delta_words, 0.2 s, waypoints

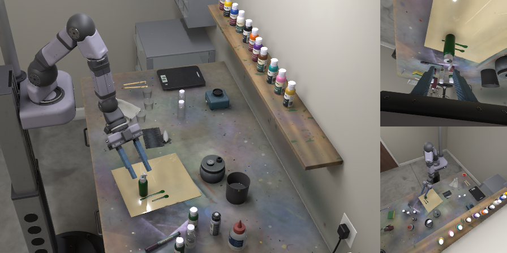R -142 1274 1236, 46 67 -58, 79 0 62, 52. Camera 1406, 2 65 76, 100 -3 0

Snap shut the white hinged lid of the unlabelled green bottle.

R left 4 up 1 near 4 tipaway 0
